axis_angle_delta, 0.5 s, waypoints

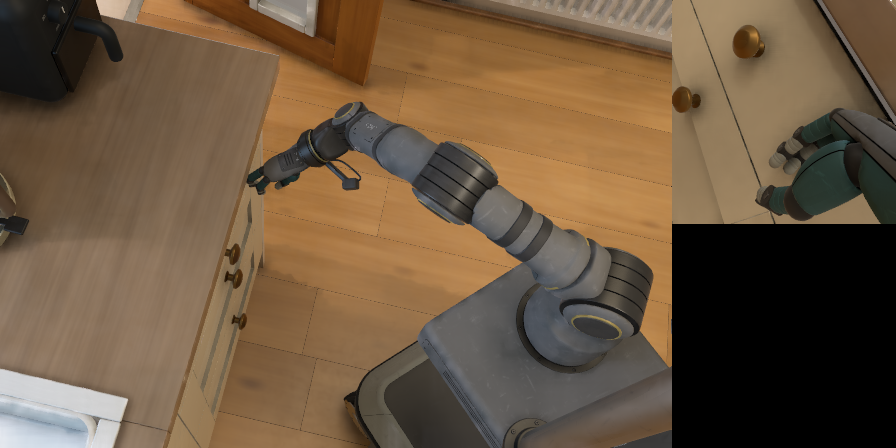R 544 235 20, 17 16 -97, 24 95 20, 22, tips 13 24 105, 18 55 106, 2 61 106. Camera 32 542 1249, 29 -27 -92, -54 -84 8

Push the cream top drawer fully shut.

position: -5.1 -5.0 2.0; rotation: -0.37 0.92 -0.10 0.2; gripper: 7.9; thumb: 0.0 -3.2 0.0; index: 0.0 3.1 0.0; middle: 0.2 2.6 0.0
